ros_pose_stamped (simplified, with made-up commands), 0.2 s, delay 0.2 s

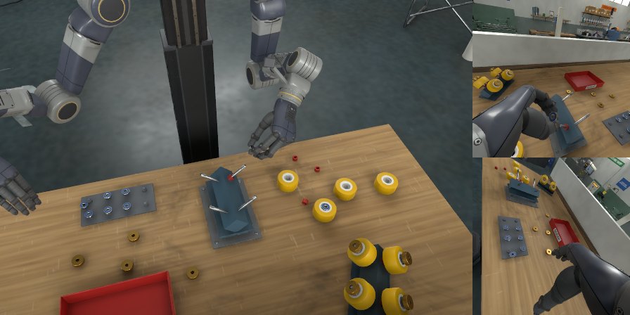R 389 -491 153, 0 1 -100, 71 70 0, 96, tips 15 -12 123, 21 106 124, 4 106 125, -13 107 122, -28 104 102. L 422 77 183, -1 -68 -73, -100 4 -3, 14, tips 15 -32 125, 24 -61 125, 5 -61 125, -10 -43 56, -22 -42 50. Base. Camera 1010 -122 870, -63 16 -76, 25 97 0
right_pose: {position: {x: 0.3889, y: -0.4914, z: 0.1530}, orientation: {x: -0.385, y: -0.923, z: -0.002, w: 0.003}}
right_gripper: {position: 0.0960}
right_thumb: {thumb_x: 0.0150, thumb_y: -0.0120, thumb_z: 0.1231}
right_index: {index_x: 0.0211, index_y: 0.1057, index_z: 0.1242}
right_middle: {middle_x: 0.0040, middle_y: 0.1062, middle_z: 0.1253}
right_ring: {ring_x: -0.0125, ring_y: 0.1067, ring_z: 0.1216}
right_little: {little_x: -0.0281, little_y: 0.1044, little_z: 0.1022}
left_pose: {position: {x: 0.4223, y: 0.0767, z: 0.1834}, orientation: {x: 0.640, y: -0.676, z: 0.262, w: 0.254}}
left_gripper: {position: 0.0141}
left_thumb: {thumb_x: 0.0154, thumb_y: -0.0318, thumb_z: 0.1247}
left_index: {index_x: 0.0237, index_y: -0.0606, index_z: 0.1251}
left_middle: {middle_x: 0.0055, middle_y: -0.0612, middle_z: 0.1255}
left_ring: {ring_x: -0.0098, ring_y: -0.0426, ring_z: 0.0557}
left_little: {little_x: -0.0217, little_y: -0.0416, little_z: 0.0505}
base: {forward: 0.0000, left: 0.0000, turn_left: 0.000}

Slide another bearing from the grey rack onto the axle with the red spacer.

right_pose: {position: {x: 0.3889, y: -0.4916, z: 0.1530}, orientation: {x: -0.385, y: -0.923, z: -0.002, w: 0.002}}
left_pose: {position: {x: 0.4247, y: 0.0776, z: 0.1474}, orientation: {x: 0.653, y: -0.651, z: 0.277, w: 0.269}}
left_gripper: {position: 0.0004}
left_thumb: {thumb_x: 0.0154, thumb_y: -0.0438, thumb_z: 0.1217}
left_index: {index_x: 0.0228, index_y: -0.0557, index_z: 0.1235}
left_middle: {middle_x: 0.0054, middle_y: -0.0545, middle_z: 0.1229}
left_ring: {ring_x: -0.0099, ring_y: -0.0421, ring_z: 0.0562}
left_little: {little_x: -0.0213, little_y: -0.0414, little_z: 0.0507}
base: {forward: -0.0001, left: 0.0001, turn_left: 0.000}
